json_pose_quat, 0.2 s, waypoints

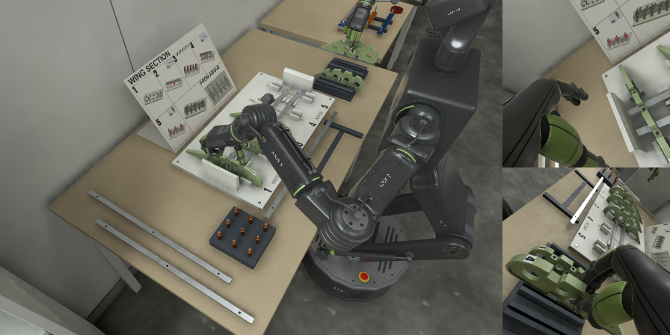R 310 -422 139, 1 5 -100, 9 99 5, 7, tips 15 35 124, 24 57 125, 6 57 125, -10 41 58, -21 40 52. L 486 376 183, 1 0 -100, -100 0 -1, 94, tips 15 8 124, 24 -101 125, 7 -101 125, -10 -40 66, -21 -39 60. Base. Camera 162 886 884, 27 -56 -78, -90 -43 0
{"right": {"position": [0.310, -0.422, 0.139], "rotation": [0.003, 0.044, 0.999, 0.026], "gripper": 0.007, "thumb": [0.015, 0.035, 0.124], "index": [0.024, 0.057, 0.125], "middle": [0.006, 0.057, 0.125], "ring": [-0.010, 0.041, 0.058], "little": [-0.021, 0.040, 0.052]}, "left": {"position": [0.486, 0.376, 0.183], "rotation": [0.005, -0.708, 0.706, -0.005], "gripper": 0.094, "thumb": [0.015, 0.008, 0.124], "index": [0.024, -0.101, 0.125], "middle": [0.007, -0.101, 0.125], "ring": [-0.010, -0.040, 0.066], "little": [-0.021, -0.039, 0.060]}, "base": [0.000, 0.000, 0.000]}

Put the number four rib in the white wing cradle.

{"right": {"position": [0.321, -0.399, 0.156], "rotation": [0.002, 0.043, 0.999, 0.027], "gripper": 0.000, "thumb": [0.017, 0.055, 0.116], "index": [0.022, 0.046, 0.121], "middle": [0.006, 0.048, 0.121], "ring": [-0.011, 0.042, 0.056], "little": [-0.021, 0.041, 0.052]}, "left": {"rotation": [0.004, -0.708, 0.706, -0.005], "gripper": 0.093, "ring": [-0.010, -0.041, 0.065]}}
